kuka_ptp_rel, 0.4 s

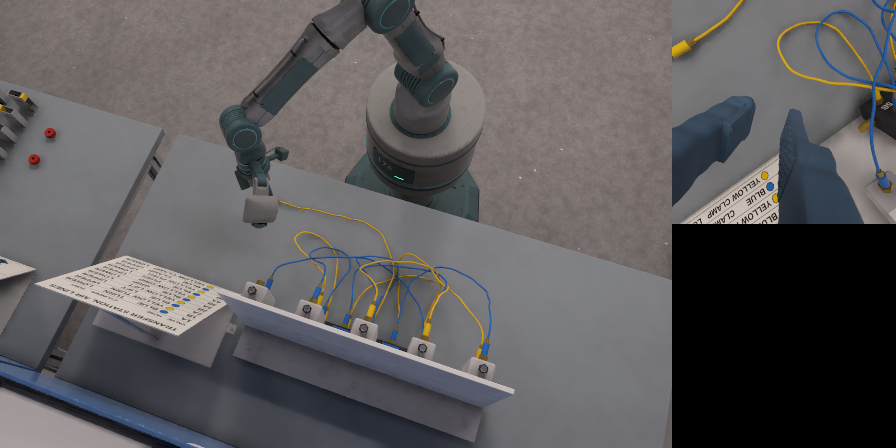R joints 19 17 102 23 58 1, 556 -92 173, 18 28 -94, 48 81 34, 27. Torso joints 50. Base. Camera 866 412 1437, -27 -26 -93, -60 80 -5

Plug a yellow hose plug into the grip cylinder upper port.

PTP_REL {A1 3.68, A2 -2.75, A3 9.30, A4 1.68, A5 -10.00, A6 9.45}
